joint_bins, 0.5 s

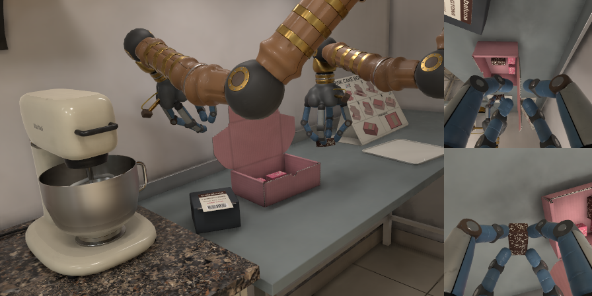R joints -90 38 100 113 -38 -102 -44, 516 -97 997, 0 0 -100, 93 38 0, 46, tips 0 -33 178, 33 1 178, 1 33 177, -30 -1 177. L joints 54 39 -55 86 69 -105 -125, 676 290 1113, -6 -57 -82, 76 50 -41, 32, tips 0 26 179, 25 0 179, 0 -26 179, -25 0 179. Torso joints 605. Base. Camera -216 995 1351, 73 -63 -27, -67 -74 -8

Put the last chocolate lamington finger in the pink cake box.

131 143 106 97 114 142 117 55 128 128 128 128 128 128 128 128 128 128 128 128 128 128 128 129 128 128 129 41 128 128 128 128 128 128 128 128 128 128 128 128 127 128 128 128
